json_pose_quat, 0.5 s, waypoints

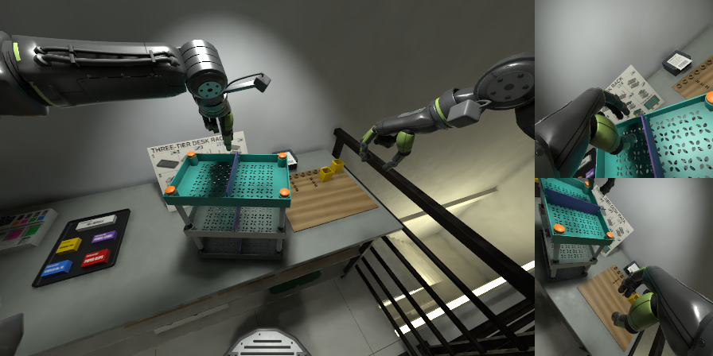R 454 -269 419, 0 0 -100, 77 64 0, 35, tips 15 22 124, 23 72 125, 6 71 125, -10 40 66, -21 39 60. L 543 111 421, 0 0 -100, -98 -20 0, 35, tips 15 -22 125, 23 -72 126, 6 -72 126, -10 -40 66, -21 -39 60. Base. Head 0 43. Camera 105 0 687, 73 0 -68, 0 -100 0
{"right": {"position": [0.454, -0.269, 0.419], "rotation": [0.000, -0.422, -0.906, -0.001], "gripper": 0.035, "thumb": [0.015, 0.022, 0.124], "index": [0.023, 0.072, 0.125], "middle": [0.006, 0.071, 0.125], "ring": [-0.010, 0.040, 0.066], "little": [-0.021, 0.039, 0.060]}, "left": {"position": [0.543, 0.111, 0.421], "rotation": [0.000, 0.776, -0.631, 0.001], "gripper": 0.035, "thumb": [0.015, -0.022, 0.125], "index": [0.023, -0.072, 0.126], "middle": [0.006, -0.072, 0.126], "ring": [-0.010, -0.040, 0.066], "little": [-0.021, -0.039, 0.060]}, "base": [0.000, 0.000, 0.000], "head": [0.000, 0.749]}

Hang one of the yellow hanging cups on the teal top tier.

{"right": {"position": [0.455, -0.270, 0.419], "rotation": [0.001, -0.422, -0.906, -0.001], "middle": [0.006, 0.072, 0.125]}, "left": {"position": [0.544, 0.111, 0.421], "rotation": [0.000, 0.776, -0.631, 0.002], "index": [0.023, -0.071, 0.126]}, "base": [0.049, -0.113, 0.036], "head": [0.002, 0.749]}
